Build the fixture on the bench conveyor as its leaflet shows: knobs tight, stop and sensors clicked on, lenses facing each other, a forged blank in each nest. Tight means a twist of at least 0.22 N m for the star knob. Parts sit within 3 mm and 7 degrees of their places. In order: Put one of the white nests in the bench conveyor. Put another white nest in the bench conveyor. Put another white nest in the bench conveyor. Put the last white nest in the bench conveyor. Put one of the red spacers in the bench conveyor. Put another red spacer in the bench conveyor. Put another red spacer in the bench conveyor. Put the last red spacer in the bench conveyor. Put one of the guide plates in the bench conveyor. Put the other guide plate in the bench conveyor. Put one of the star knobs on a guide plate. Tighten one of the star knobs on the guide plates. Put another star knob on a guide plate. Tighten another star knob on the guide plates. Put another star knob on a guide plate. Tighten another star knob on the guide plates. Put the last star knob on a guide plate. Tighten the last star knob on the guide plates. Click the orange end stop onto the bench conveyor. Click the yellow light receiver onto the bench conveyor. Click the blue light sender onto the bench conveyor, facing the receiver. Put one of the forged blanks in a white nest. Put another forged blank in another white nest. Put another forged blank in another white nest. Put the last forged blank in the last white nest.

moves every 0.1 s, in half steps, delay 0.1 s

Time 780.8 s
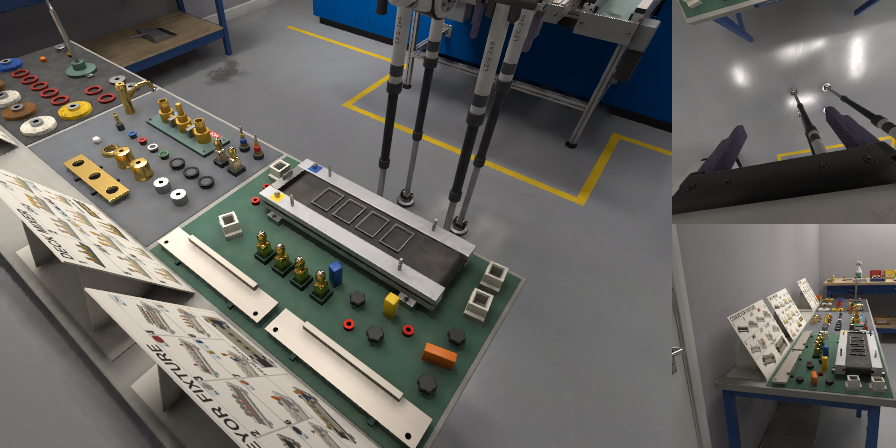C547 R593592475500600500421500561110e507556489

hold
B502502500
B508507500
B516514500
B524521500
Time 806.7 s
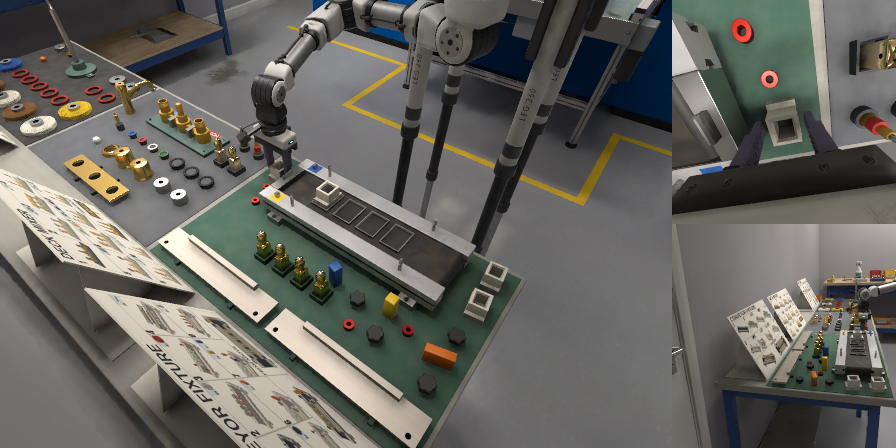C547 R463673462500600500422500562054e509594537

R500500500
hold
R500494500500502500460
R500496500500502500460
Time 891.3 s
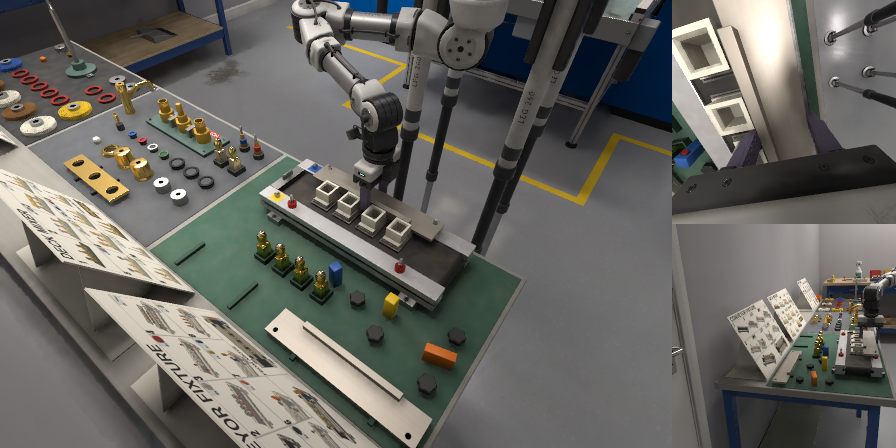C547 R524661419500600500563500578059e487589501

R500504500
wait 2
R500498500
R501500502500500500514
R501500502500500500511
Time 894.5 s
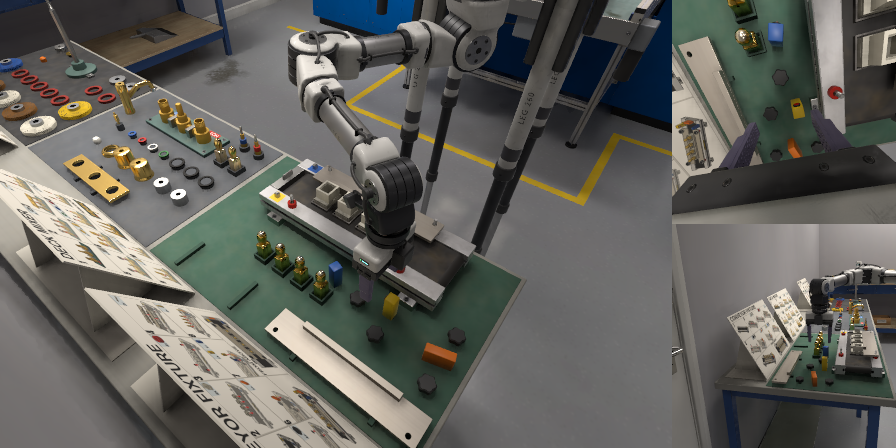C547 R522648351500600501563499577072e492585435

R497504407498500501500
R498504408
R492516413
R483524418
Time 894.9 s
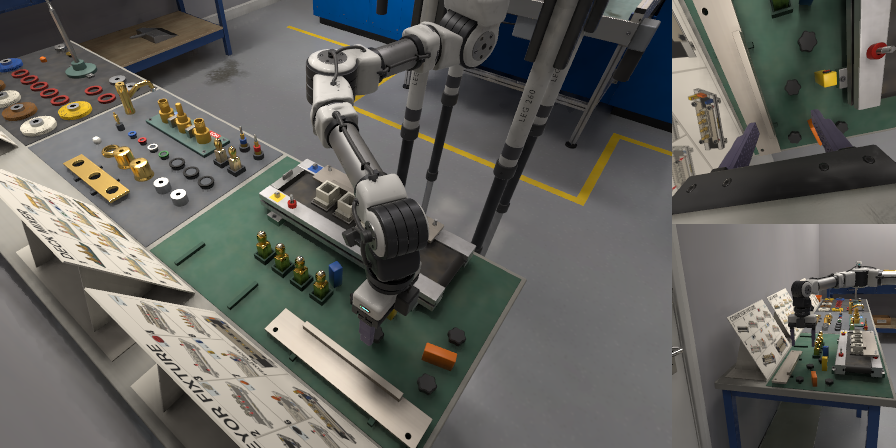C547 R522649331501600501563499577073e502587419

R480536427498498501500
R481542442
R484542469
R490534493e506512495
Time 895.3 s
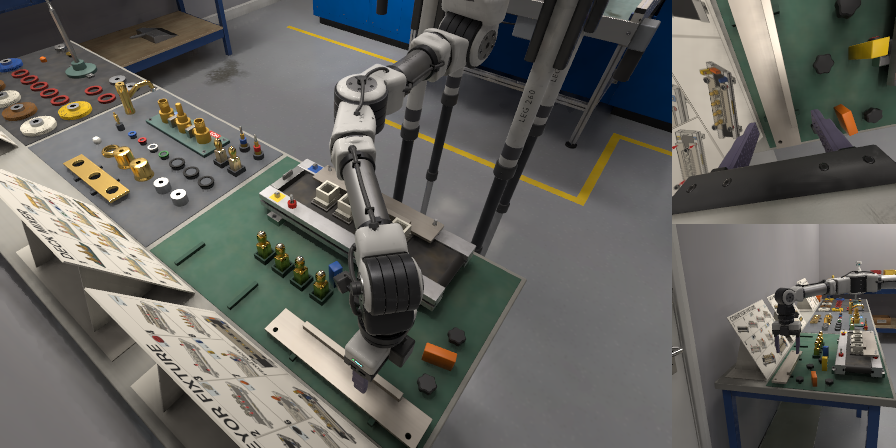C547 R518656315501600501563499578073e514592405

R492520503
hold
hold
R500500500
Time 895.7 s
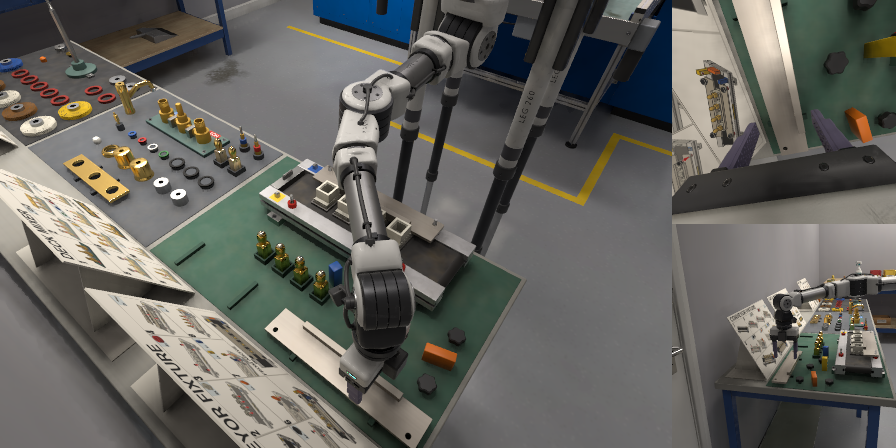C547 R517661315500600500563500578073e515594405

R498500501
R489504508
R476510518
R460518530
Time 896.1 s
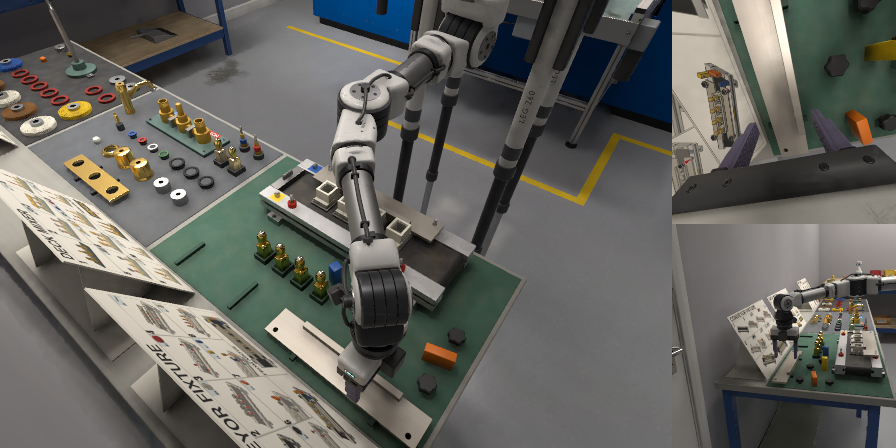C547 R515661316500600500563500578073e514594405

R452526536
R457540533e472514529
R470550523
R486548511
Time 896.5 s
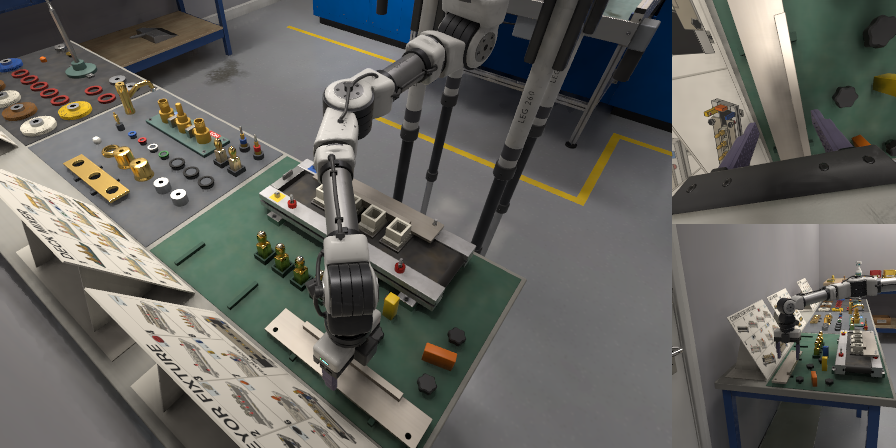C547 R506668323500600500563500578073e508596412

R497542502
R500532500
R500522500
R503512500
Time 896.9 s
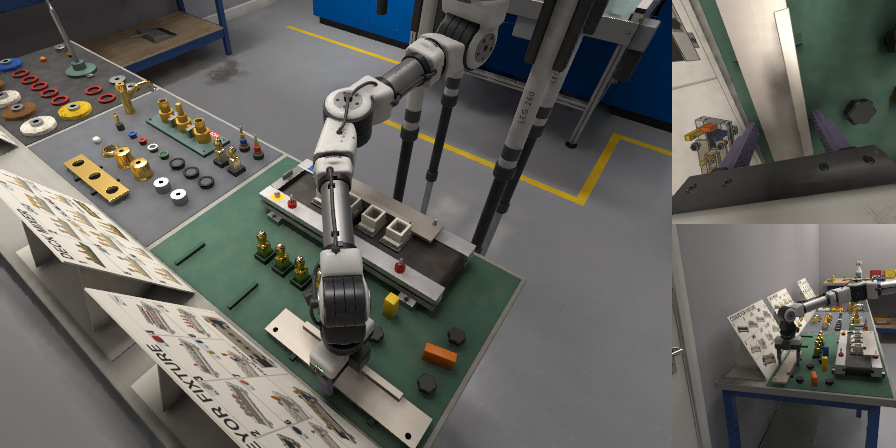C547 R505676323500600500563500578073e508601412

hold
R500500500
hold
R500500500500500500460
R500500500500500500460
R500500500500500500460
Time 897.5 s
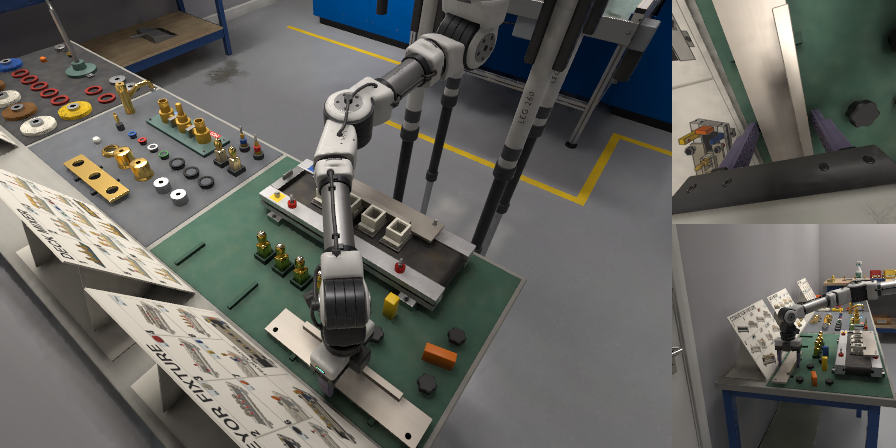C547 R505677324500600500563500578073e508602412

hold
R500500500500500500460
R500500500500500500490
R500500500500500500490
R500500500500500500490
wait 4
R500492500
R500484500
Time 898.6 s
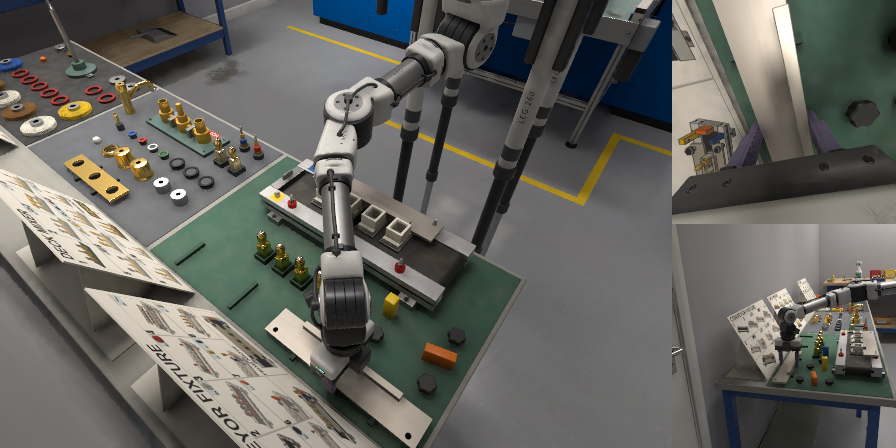C547 R505677323500600500563500578059e508602412

R499470498
R498460501
R498442501e492466503
R500430503e489460506
